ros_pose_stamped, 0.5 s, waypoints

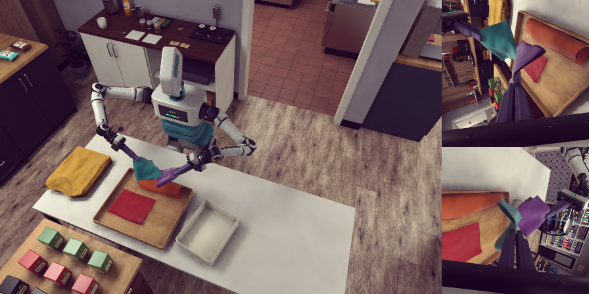R 505 -61 293, 14 84 -53, 7 52 85, 5. L 515 200 292, 48 -72 -50, -28 42 -87, 3. Base. Camera 1341 803 1721, -59 -24 -77, -36 93 -1
right_pose: {position: {x: 0.5048, y: -0.0606, z: 0.2927}, orientation: {x: 0.064, y: 0.872, z: 0.484, w: 0.043}}
right_gripper: {position: 0.0050}
left_pose: {position: {x: 0.5148, y: 0.1996, z: 0.2918}, orientation: {x: -0.249, y: 0.830, z: -0.478, w: 0.143}}
left_gripper: {position: 0.0028}
base: {forward: 0.0000, left: 0.0000, turn_left: 0.000}

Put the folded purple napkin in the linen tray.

right_pose: {position: {x: 0.6343, y: -0.0824, z: 0.2032}, orientation: {x: 0.050, y: 0.878, z: 0.465, w: 0.098}}
right_gripper: {position: 0.0067}
left_pose: {position: {x: 0.6439, y: 0.1751, z: 0.1967}, orientation: {x: -0.224, y: 0.847, z: -0.455, w: 0.162}}
left_gripper: {position: 0.0000}
